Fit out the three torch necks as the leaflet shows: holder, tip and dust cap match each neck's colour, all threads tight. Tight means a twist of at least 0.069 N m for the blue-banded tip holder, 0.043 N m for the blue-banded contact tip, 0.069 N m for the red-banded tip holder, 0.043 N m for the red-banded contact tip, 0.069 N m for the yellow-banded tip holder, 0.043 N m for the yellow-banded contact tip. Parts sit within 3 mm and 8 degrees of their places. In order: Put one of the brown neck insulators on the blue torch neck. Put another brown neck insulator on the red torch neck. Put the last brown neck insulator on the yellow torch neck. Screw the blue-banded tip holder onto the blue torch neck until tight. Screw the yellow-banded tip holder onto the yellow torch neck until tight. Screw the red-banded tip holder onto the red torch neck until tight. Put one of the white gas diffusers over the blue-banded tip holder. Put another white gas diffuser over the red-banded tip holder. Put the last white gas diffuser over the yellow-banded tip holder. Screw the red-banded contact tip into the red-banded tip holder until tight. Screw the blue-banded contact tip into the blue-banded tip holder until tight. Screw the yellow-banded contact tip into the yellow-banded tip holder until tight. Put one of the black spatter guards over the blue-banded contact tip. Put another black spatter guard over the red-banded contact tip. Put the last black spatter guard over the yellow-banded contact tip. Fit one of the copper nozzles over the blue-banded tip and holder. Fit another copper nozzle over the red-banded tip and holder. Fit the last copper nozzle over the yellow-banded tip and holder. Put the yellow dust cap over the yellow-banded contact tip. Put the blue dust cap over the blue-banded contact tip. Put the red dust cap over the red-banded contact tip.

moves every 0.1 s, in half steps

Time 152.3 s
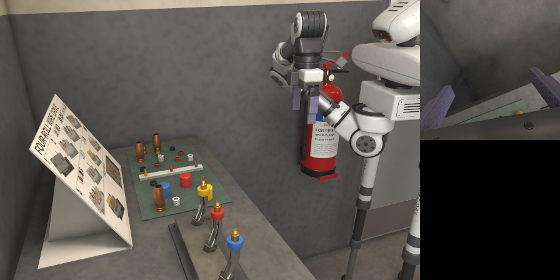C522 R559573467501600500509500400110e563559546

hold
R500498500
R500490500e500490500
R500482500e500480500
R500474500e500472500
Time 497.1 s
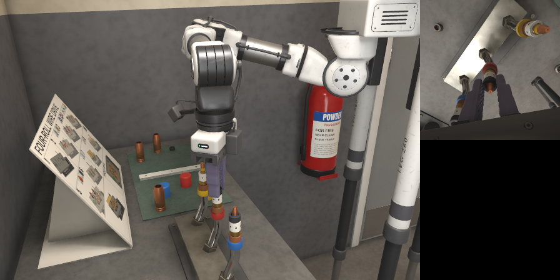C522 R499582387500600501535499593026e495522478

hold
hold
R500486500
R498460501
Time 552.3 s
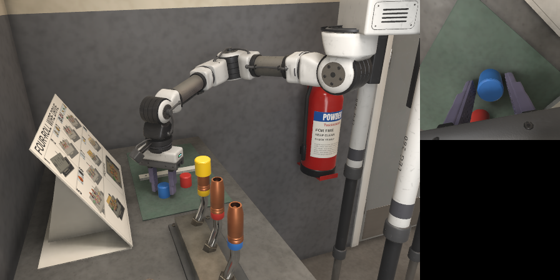C522 R462620452501600501407500536044e514547524

hold
R500500500498500501492
hold
R500500500500500500500
R500500500500500500492
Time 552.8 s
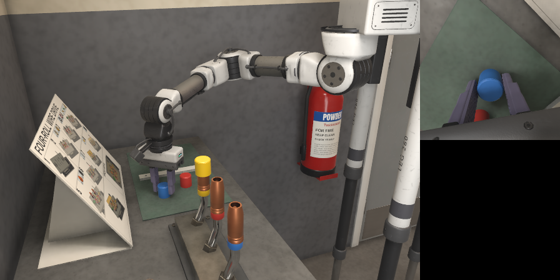C522 R463620452500600501407500535036e515548525

hold
R500500500500500500492
hold
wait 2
R500476500
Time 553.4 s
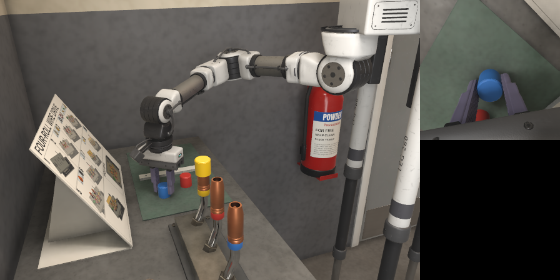C522 R462620452500600501407500536033e515548525

R500448500
R500420500
R501406497
R505398491e501454497
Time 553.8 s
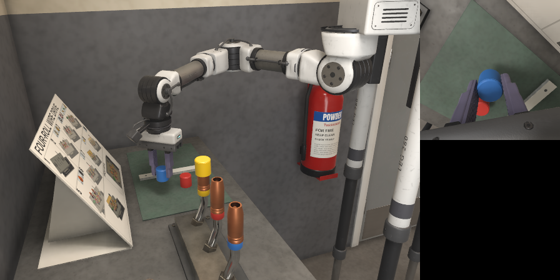C522 R463604451500600500407500535033e515539525

R509400482e495458489
R515404471
R520410458
R530424442
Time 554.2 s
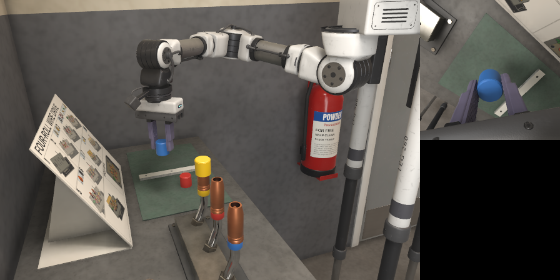C522 R466583445500600500406500535032e514530522

R537438428
R542456419
R545470413
R545480408
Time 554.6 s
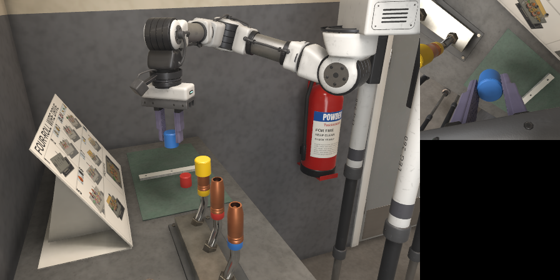C522 R475572428500600501406500535032e508522512

R547484407
R547484407
R547484407
R545484408
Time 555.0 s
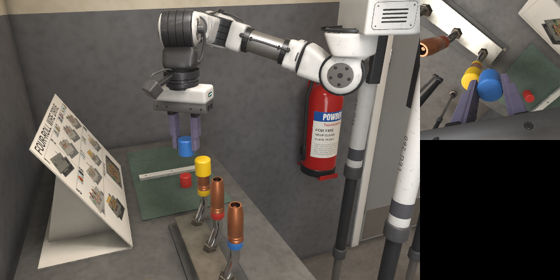C522 R484569410500600501406500535032e501518496

R545484408
R547484407
R547484407
R547486407
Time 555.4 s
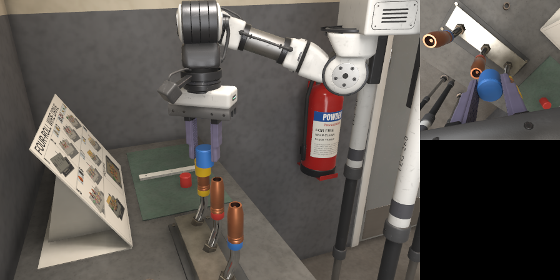C522 R495565387500600501406500535032e497514478

R547492407
R545502411
R539514422
R526528451
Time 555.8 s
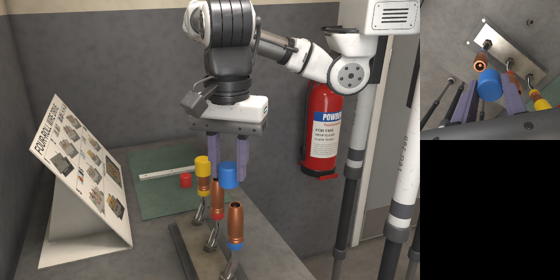C522 R504565370500600501406500535032e497512459

R510536480
R503524496
R500508500
hold
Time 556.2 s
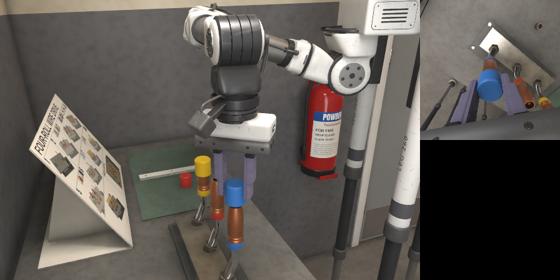C522 R506570366500600500406500535032e496515456

hold
R498510501
R500520500
R500526500
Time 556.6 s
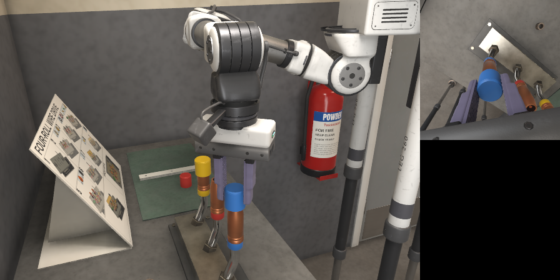C522 R506573366500600500406500535032e496516456

R500528500
R500528500
R500526500
R500520500
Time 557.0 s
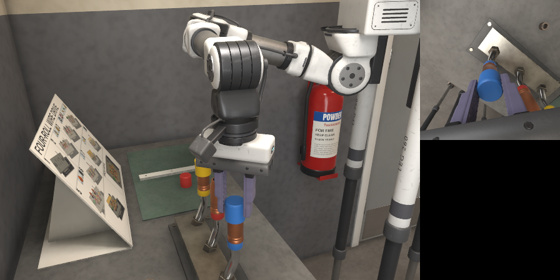C522 R506579366500600501407500536032e495518456

R500512500
R500506500
hold
hold
R500502500500500500512
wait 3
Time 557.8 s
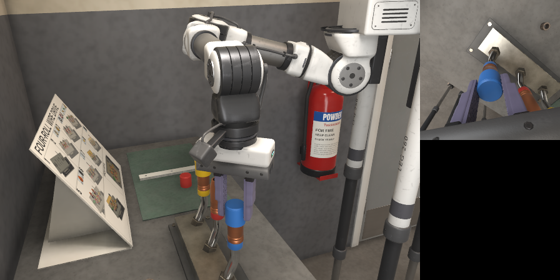C522 R506580366500600500407500535032e495519456

hold
R500500500
R500484500
R500458500
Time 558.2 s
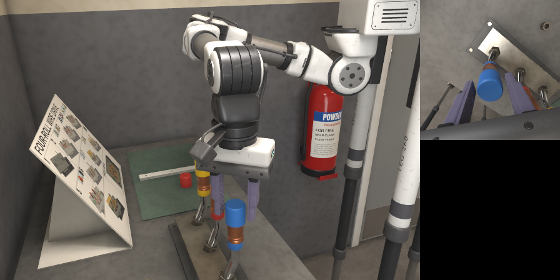C522 R506579366500600500406500535044e495518456

R498432505
R495414513e510468513
R487426539
R477464575
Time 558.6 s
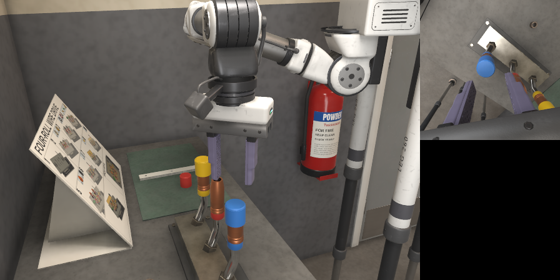C522 R505565368500600500406500535044e497512460

R469498600
R468514607
R469520605
R469524603
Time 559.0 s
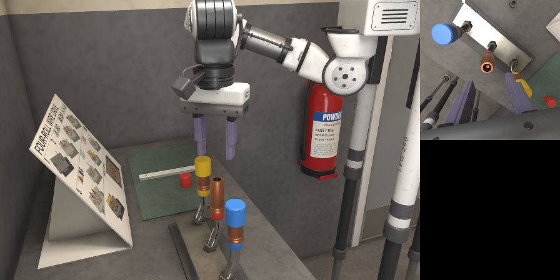C522 R499564389500600500406500535044e498514483

R469524605502500499500
R469524605
R469524605
R469524603e536534591
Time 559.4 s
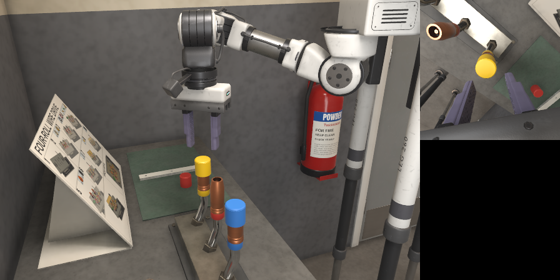C522 R491570415500600500406500535044e505519504

R469524603e542530586
R469524605e549526581
R469526605
R469528603
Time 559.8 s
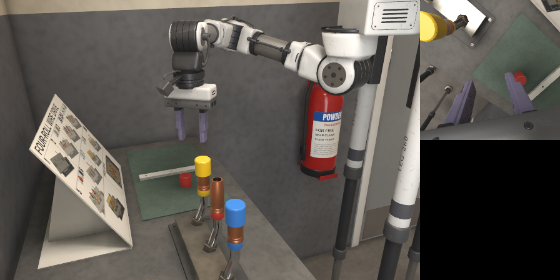C522 R485576438501600500406500535044e515525523

R469536600
R471546595
R474562583
R478580567
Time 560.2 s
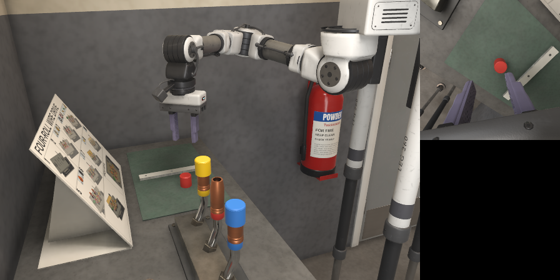C522 R478586458501600500406501535044e526533535

R486592546
R492598526
R497588512
R499568503
